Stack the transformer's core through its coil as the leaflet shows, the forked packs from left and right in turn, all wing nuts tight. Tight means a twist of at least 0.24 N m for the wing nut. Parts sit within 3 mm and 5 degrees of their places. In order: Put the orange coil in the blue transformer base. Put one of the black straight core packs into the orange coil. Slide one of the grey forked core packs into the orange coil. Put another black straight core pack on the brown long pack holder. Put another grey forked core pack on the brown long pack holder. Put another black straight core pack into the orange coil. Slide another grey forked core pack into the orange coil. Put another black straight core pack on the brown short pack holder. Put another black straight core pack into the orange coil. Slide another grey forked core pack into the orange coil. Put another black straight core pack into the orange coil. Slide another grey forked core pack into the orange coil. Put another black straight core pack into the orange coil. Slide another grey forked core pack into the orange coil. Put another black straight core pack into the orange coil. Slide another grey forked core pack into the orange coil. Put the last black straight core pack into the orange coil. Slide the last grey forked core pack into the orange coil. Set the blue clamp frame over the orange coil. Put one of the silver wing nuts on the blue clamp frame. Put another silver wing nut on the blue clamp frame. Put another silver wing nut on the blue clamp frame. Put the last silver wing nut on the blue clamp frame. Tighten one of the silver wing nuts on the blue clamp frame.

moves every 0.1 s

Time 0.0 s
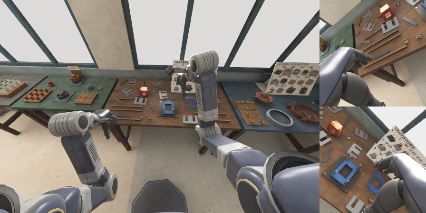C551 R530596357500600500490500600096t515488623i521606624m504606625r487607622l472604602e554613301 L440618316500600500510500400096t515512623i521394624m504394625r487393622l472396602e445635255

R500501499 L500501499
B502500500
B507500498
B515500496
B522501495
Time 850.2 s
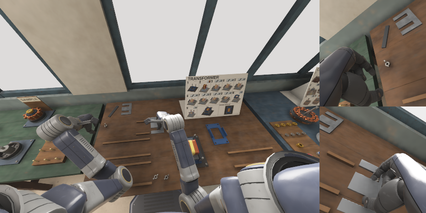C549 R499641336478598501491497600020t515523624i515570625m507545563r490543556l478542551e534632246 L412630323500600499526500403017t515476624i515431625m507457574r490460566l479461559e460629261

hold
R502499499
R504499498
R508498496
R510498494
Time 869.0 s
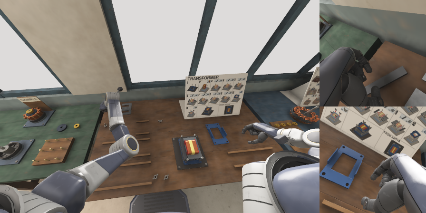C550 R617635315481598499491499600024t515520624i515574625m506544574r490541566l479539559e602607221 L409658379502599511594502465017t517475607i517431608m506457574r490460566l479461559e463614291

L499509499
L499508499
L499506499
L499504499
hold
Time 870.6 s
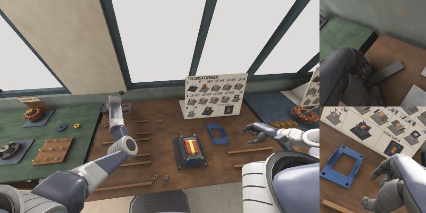C550 R617635315481598499491499600024t515520624i515574625m506544574r490541566l479539559e602607221 L409665379502599510594502466017t517475607i517431608m506457574r490460566l479461559e462615290

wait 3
L499501499
L499502499
L499503499
L499503499
hold
L499503499
hold
Lt499500500
hold
hold
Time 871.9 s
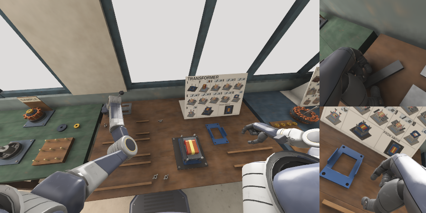C550 R617635315481598499491499600024t515520624i515574625m506544574r490541566l479539559e602607222 L409666380502599511594502466016t517475606i517431608m506457574r490460566l479461559e461615291

Lt500495500i500505500
hold
Li501505500
Li501505500
Li501505500
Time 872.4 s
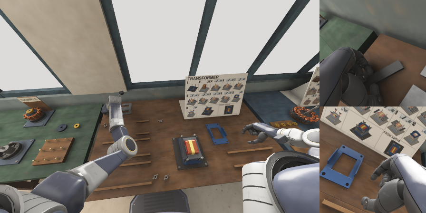C550 R617635315481598499491499600024t515520624i515574625m506544574r490541566l479539559e602607222 L409666380502599511594502466008t517470606i518437608m506457574r490460566l479461559e461615291

Lt500498501i500505500
L499503499t501497501i499500500
Lt501500500i500502499r500500499
Lt501498498i501504497m500500498r500500498l500499498
Lt500497498i501506497m500500497r500500497l500500497
Li501505498m500500497r500500497
Lt500496499i501506498m500500497r500500497l500500497
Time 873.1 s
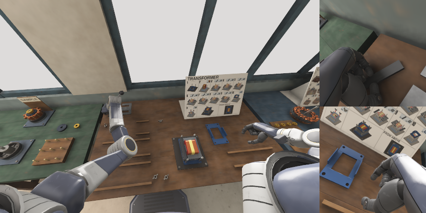C550 R617635315481598499491499600024t515520624i515574625m506544574r490541566l479539559e602607222 L409666380502599511594502466006t517469606i518439608m506457572r490460563l479461557e461615291

Lm500500497r500500497
L501503497499499500500m500500497r500500497l501499498
L503502493499498500500m500500497r500500497l501499498
L506502487500495500500
L509501481500492500500m500500497r500499497l500500498
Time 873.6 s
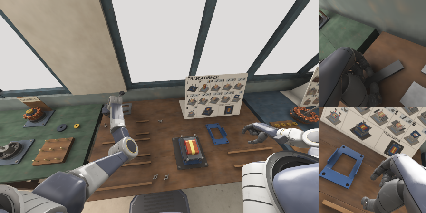C550 R617635315481598499491499600024t515520624i515574625m506544574r490541566l479539559e603607221 L411665377501599511595502470006t518469606i518439608m506457567r490460559l479460553e463616289

L512501479500490500500
L512501481500488500500t500497498m500500497l500499498
L512501483500486500500
L512501486500485499500m500499498r499499499l500499499
L512501487499485499500
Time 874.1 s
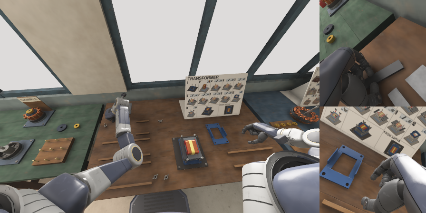C550 R617635315481598499491499600024t515520624i515574625m506544574r490541566l479539559e602607221 L417665368499599511600502493006t518469607i518439608m506456564r490459557l479459551e468618284

L512501487499486500500
L512502486500487500500r500499499l500499500
L511502484500490500500
L510502481499493500500
L508502478499495500500
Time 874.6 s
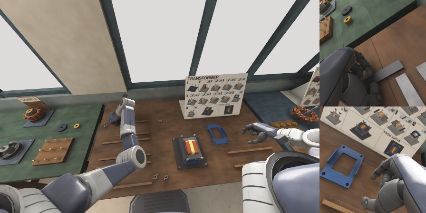C550 R617635315481598499491499600024t515520624i515574625m506544574r490541566l479539559e602607221 L424665360496599510599502514006t518469606i518439608m506456563r490457556l478458551e472619281

L507501476e508508482
L506501475500500499500
L505502475500502499500
L504502476500503500500
L503501477499504500500
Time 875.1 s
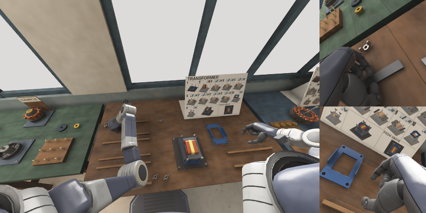C549 R618633313481598499490499600024t515520624i515574625m506544574r490541566l479539559e604605219 L429664344497599511599502514006t518469607i518439608m506456563r490457556l478458551e475623265

L502501478499504500500
L501499480500503500500
L501497481
L502495483500501500500
L502494485
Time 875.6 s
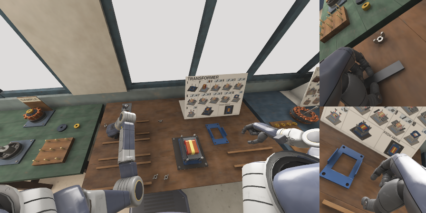C550 R617635315481598499491499600024t515520624i515574625m506544574r490541566l479539559e602607222 L429664336497599511600502509006t518469607i518439608m506456563r490457556l478458551e470630257

L500495484
L500497482
L501498480
L502500479
L502502481
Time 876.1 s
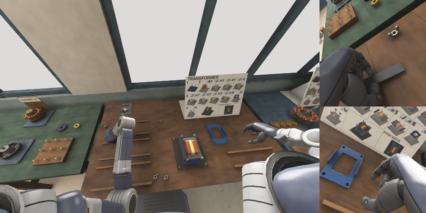C549 R618633313481598499490499600024t515520624i515574625m506544574r490541566l479539559e604605219 L431660323497599511600502509006t518469607i518439608m506456563r490457556l478458551e466632245

L501502486
L500502492t498497497m500499500
R500501499
hold
R499500499
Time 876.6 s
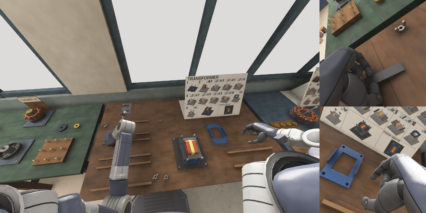C549 R618634313481598499490499600024t515520624i515574625m506544574r490541566l479539559e604605219 L432660320497599510600502510007t518468606i518439609m506455563r490457556l478458551e462633241

hold
L499501499
hold
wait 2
Lt500498499i501504498
Lt500499500i500501500
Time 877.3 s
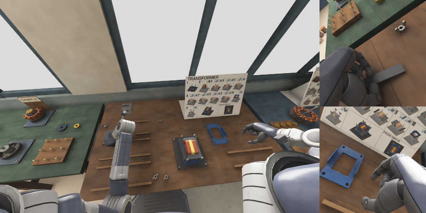C549 R618634313481598499490499600024t515520624i515574625m506544574r490541566l479539559e604605219 L432660320497599510600502510007t517468606i518439609m506455563r490457556l478458551e462633242

Lt500501500i500499500
Lt500503500i500497500
Lt500505501i500496500
Lt499507501i499493500m500501502r500501501l500501501
Lt500504500i499494499m500501505r500503503l500500503
Li499497499m500500506r500502506l500501504
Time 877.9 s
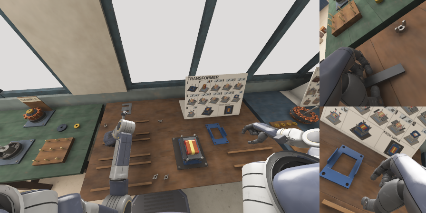C549 R618634313481598499490499600024t515520624i515574625m506544574r490541566l479539559e604605219 L432660320497599510600502510017t517475607i517432609m506456565r490459557l478458552e462633241

Lm500500506r500501504l501502506
Lm500500505r500500503
Lm500501505r500500502l500501502
Lr500500502l500500502
Lr500500502
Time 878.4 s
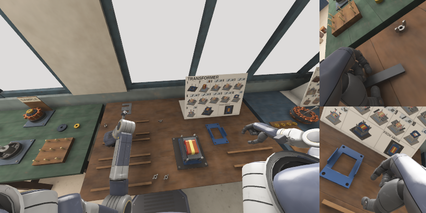C549 R618634313481598499490499600024t515520624i515574625m506544574r490541566l479539559e604605219 L432660320497599510600502510017t517475606i517431608m506456574r490460563l478460558e462633241

Lr500500502
Lr500500502l500501501
L499499499r500500502
L499495498
L499490496
L500487493498500500500l501500500
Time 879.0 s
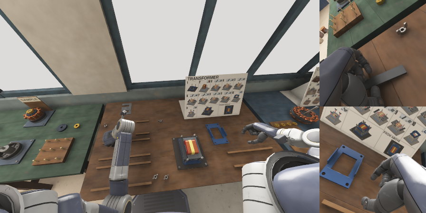C549 R618634313481598499490499600024t515520624i515574625m506544574r490541566l479539559e604605219 L432658319497599510600502510017t517475606i517431608m506456574r490460566l478461560e463633242

L500486490497501500500
L500486487496501500500
L501487485495501500500
L501489485495501500500
L500491487496500501500
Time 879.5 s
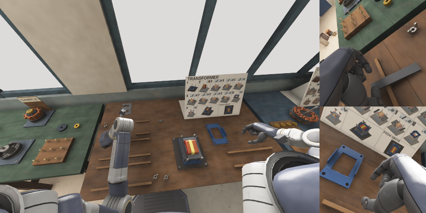C549 R618634313481598499490499600024t515520624i515574625m506544574r490541566l479539559e604605219 L432650312497600503600503508017t517475606i517431608m506456574r490460566l479461560e463633242

L499494491
L500496495498500500500
L500499497
hold
hold
Li500499501
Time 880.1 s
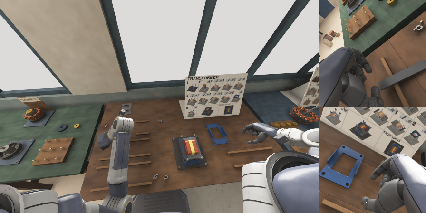C549 R618634313481598499490499600024t515520624i515574625m506544574r490541566l479539559e604605219 L433648310496600499600504508017t517475606i517431608m506456574r490460566l479461560e463633242

Lt501504507i499494509
Lt501516516i497481516
Lt501528517i498470514
Lt498529510i500475507
Lt497521502
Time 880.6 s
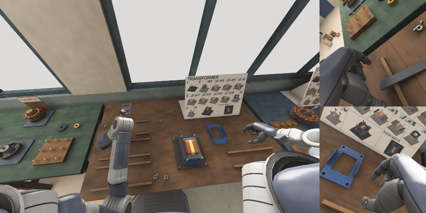C549 R618634313481598499490499600024t515520624i515574625m506544574r490541566l479539559e604605219 L433648310496600499600504508062t517505625i515399625m506456574r490460566l479461560e463633242

Li501494499
Lt498505499
Lt499502499
Lt500498500i500501500
L499502499t500487501i500509501
L500504499t500485502i500512501
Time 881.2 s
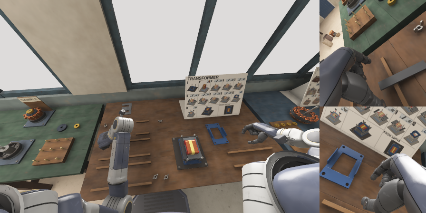C549 R618634313481598499490499600024t515520624i515574625m506544574r490541566l479539559e604605219 L433648310496600499600504508066t515509623i515399625m506456574r490460566l479461560e463633242

L500507500t500488501i500511500
L500508500i500511500
L500507500t500497498i500512500
L499505500t500491499i500512500
L499504500501500500500t500489500i500511500
